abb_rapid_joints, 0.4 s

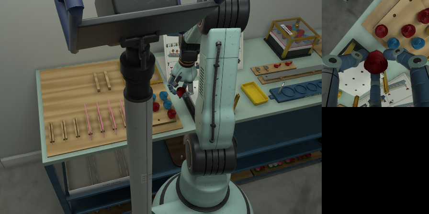R joints 13 10 125 4 37 -30, 350 -84 177, 0 1 -100, 97 24 0, 30, tips 0 -23 147, 21 12 146, -20 12 147. Torso joints 272. Base. Camera -389 317 1030, 60 -26 -75, -32 -94 7
MoveAbsJ [13.5,9.9,125.4,3.7,37.2,-30.3], vmax, fine, tool0;
g_MoveTo 30.4;
Set_thumb [0.0,-22.6,146.7];
Set_index [20.6,11.6,146.4];
Set_middle [-20.3,11.7,146.5];
Set_torso [271.7];
Set_base [0.0,0.0,0.0];

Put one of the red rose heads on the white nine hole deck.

MoveAbsJ [24.5,11.9,120.9,5.1,40.3,-42.1], vmax, fine, tool0;
g_MoveTo 15.8;
Set_thumb [0.0,-16.0,144.3];
Set_index [12.4,7.1,143.1];
Set_middle [-12.0,6.3,143.4];
Set_base [0.0,-0.1,0.0];
